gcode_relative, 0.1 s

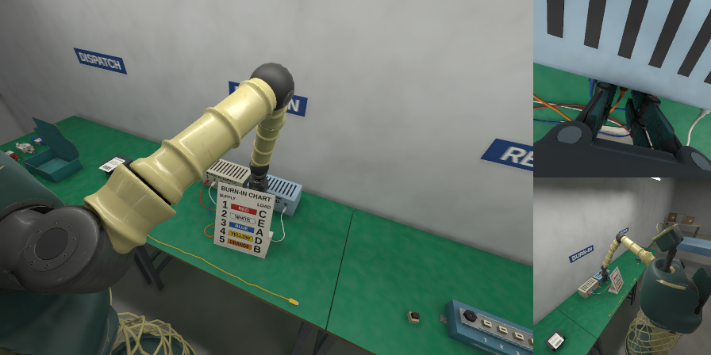R 706 -453 62, 0 0 -100, -32 -95 0, 23. Base. Camera -126 -536 945, 76 4 -65, 10 -99 5

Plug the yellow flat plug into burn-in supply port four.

G91 G1 X-1.1 Y0.4 Z4.2
